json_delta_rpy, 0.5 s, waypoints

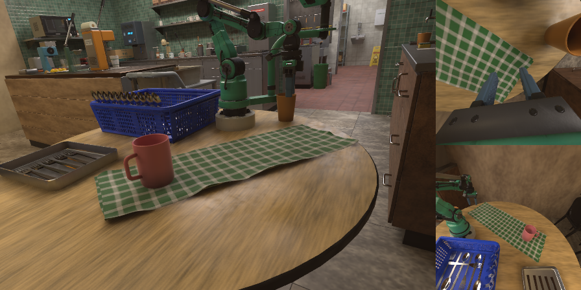R 152 135 131, -2 0 -100, -80 59 2, 36. Camera 868 -243 278, -91 18 -36, 22 97 -8

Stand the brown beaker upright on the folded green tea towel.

{"arm": {"position": {"x": -100.0, "y": 44.9, "z": -11.2}, "rotation": {"roll": 3.1, "pitch": 3.5, "yaw": 18.4}}}
